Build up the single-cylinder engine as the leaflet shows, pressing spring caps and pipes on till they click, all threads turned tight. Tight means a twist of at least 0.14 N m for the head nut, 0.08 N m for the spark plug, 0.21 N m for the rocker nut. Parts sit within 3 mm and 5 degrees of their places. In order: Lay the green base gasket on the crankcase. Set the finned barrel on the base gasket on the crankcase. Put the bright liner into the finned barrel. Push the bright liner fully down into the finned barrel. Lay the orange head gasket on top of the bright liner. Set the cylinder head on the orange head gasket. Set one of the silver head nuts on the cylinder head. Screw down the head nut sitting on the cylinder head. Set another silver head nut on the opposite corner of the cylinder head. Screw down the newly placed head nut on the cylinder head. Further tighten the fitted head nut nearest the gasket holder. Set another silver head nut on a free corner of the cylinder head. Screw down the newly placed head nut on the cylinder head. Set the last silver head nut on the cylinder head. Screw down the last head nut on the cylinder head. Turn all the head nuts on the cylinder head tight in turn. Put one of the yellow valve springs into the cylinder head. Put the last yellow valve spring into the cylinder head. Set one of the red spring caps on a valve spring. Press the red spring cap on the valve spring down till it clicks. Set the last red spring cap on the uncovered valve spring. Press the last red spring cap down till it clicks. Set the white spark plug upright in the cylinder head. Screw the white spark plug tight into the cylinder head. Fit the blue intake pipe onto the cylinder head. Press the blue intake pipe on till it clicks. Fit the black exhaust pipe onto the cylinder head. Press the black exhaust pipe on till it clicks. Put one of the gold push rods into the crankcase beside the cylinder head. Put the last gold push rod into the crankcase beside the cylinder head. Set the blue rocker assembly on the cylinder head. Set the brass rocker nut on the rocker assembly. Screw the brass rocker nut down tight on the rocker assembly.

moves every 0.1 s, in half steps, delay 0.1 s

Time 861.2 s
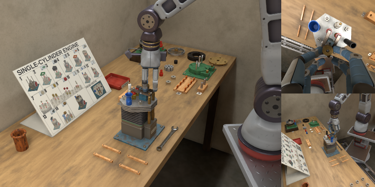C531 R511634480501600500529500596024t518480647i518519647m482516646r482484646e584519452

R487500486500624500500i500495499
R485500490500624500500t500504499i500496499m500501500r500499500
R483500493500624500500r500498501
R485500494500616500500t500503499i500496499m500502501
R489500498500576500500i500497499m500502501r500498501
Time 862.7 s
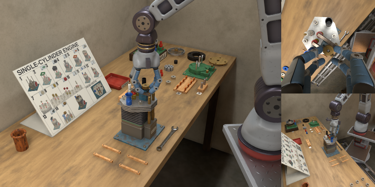C531 R508634477501600500596499527027t519479647i518522647m482517646r482483646e582519452

R515500510500382500500t500496500i500503500m500504500r500496500
R513500514500376500500t500495500i500504500m500504500r500496500
R511500515500376500500t500497500i500503500m500504500r500496500
R507500517500376500500t500499500i500501500m500504501r500496501
R502500518500376500500t500501500m500504501r500496501
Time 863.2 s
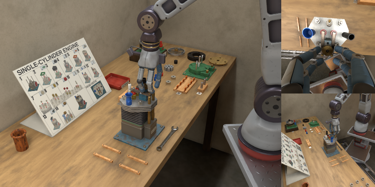C531 R511634481501600500521500598035t519474647i518526647m482522646r482478646e584519452

R497500518500376500500
R495500518500376500500i500499499r500498500
R491500516500376500500m500501500
R488500514500376500500
R483500510500376500500
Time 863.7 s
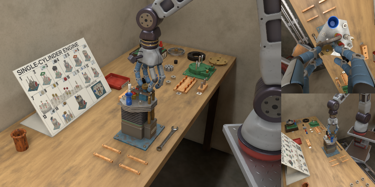C531 R510634485501600500422501562033t519475647i518524646m482525647r482475647e582520454

R483500507500376500500
R482500502500376500500
R481500499500376500500
R482502495500376500500
R484500491500376500500
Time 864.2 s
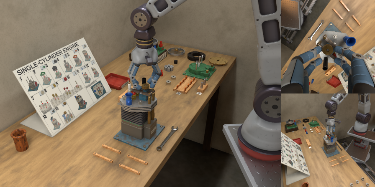C531 R504634485501600500415501447033t519475647i518524646m482525647r482475647e578521455

R487500486500376500500
R489500485500376500500
R493500483500376500500
R495500482499376502500
R501500481499376502500
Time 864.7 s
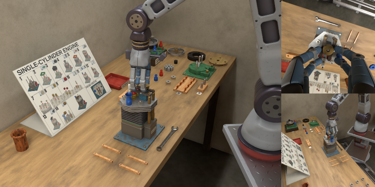C531 R502634482501600500499500400033t519475647i518524646m482525647r482475647e577521454

R505500482500376500500
R511500484502376501500
R512500486500384500500
R507498493500426500500
R502500497500472500500
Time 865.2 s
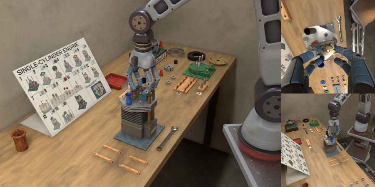C531 R504634478501600500583499445033t519475647i518524646m482525647r482475647e579520453

hold
hold
R499500502500508500500t500502500i500499500m500498500r500502500
R498500503500520500500t500505500i500496500m500495500r500505500
R494500505500550500500t500505500
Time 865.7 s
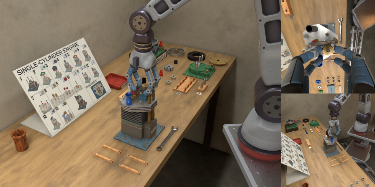C531 R504634478500600500577500437028t519478647i518523646m482522647r482478647e579520453

R492500509500580500500i500496500m500496500r500504500
R491500513500604500500t500510497i500486496m500485495r500514495
R493500517500618500500t500519492i500474489m500474488r500526488
R496500519500624500500t500520491i500472487m500474487r500526487
R499500519500624500500t500515494i500478491m500488495r500512495
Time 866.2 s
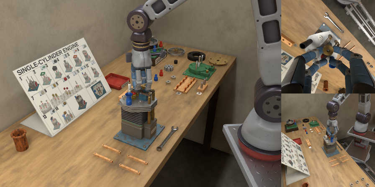C531 R503634482501600500490500401021t518483646i518520646m482505641r482494641e577521454

R505500518500624500500t500511497i500484495m500498501r500502501
R507500517500624500500t500508498i500488497m500502502r500498502
R511498515500624500500t500506498i500491497m500504502r500496502
R514500512500624500500t500505498i500493498m500505502r500495502
R517500507500624500500t500504498i500494498m500506502r500494502
